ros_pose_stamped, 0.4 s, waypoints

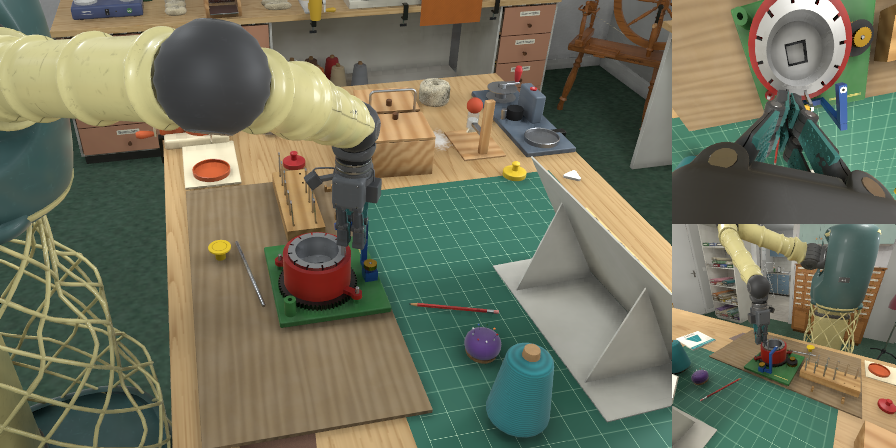R 634 -351 159, 0 0 -100, 63 77 -1, 2. Base. Camera 218 -1276 919, 31 75 -58, 92 -38 0
pose: {position: {x: 0.6342, y: -0.3512, z: 0.1594}, orientation: {x: -0.336, y: -0.942, z: 0.003, w: 0.001}}
gripper: {position: 0.0018}
base: {forward: 0.0000, left: 0.0000, turn_left: 0.000}

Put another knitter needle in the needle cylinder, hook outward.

pose: {position: {x: 0.6341, y: -0.3509, z: 0.1589}, orientation: {x: -0.336, y: -0.942, z: 0.003, w: 0.001}}
gripper: {position: 0.0168}
